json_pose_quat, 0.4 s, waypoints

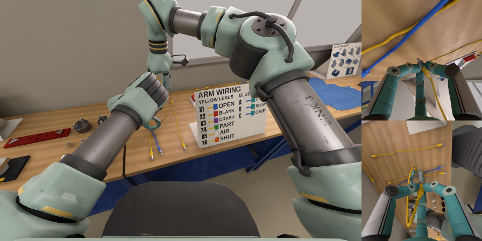R 551 78 302, 3 3 -100, -90 44 -1, 7, tips 0 -13 144, 10 6 143, -9 6 143. L 582 131 56, 20 -61 -76, 95 32 0, 7, tips 0 15 146, 7 -7 142, -5 -8 142. Base. Head 0 46. Camera 108 1 578, 69 0 -72, 0 -100 0
{"right": {"position": [0.551, 0.078, 0.302], "rotation": [0.020, -0.530, 0.848, 0.007], "gripper": 0.007, "thumb": [0.000, -0.013, 0.144], "index": [0.010, 0.006, 0.143], "middle": [-0.009, 0.006, 0.143]}, "left": {"position": [0.582, 0.131, 0.056], "rotation": [0.279, 0.549, 0.762, -0.201], "gripper": 0.007, "thumb": [0.000, 0.015, 0.146], "index": [0.007, -0.007, 0.142], "middle": [-0.005, -0.008, 0.142]}, "base": [0.000, 0.000, 0.000], "head": [0.001, 0.800]}

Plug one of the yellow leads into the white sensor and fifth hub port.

{"right": {"position": [0.551, 0.078, 0.330], "rotation": [0.011, -0.530, 0.848, 0.003], "gripper": 0.022, "thumb": [0.000, 0.011, 0.128], "index": [-0.020, -0.011, 0.117], "middle": [0.019, -0.012, 0.118]}, "left": {"position": [0.586, 0.111, 0.026], "rotation": [0.278, 0.545, 0.765, -0.198], "gripper": 0.004, "thumb": [0.000, -0.004, 0.135], "index": [-0.008, 0.005, 0.130], "middle": [0.010, 0.005, 0.130]}, "base": [0.000, 0.000, 0.001]}
